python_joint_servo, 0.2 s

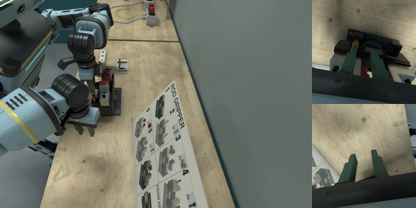R joints 154 58 -111 117 -71 90 151, 441 -282 126, 0 0 -100, -100 9 1, 30. L joints 133 3 -83 95 -78 97 -78, 408 -68 133, 0 0 -100, -14 99 0, 28. Torso joints 355. Base. Camera 649 -618 694, 4 65 -75, 100 3 9
right.servo_j([2.692, 1.013, -1.933, 2.046, -1.236, 1.565, 2.633])
right.gripper.move(0.030)
left.servo_j([2.317, 0.049, -1.441, 1.661, -1.353, 1.689, -1.359])
left.gripper.move(0.028)
torso.move(0.355)
base.move(0.000, 0.000, 0.000)

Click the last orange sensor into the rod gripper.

left.servo_j([2.305, 0.204, -1.421, 1.837, -1.336, 1.702, -1.333])
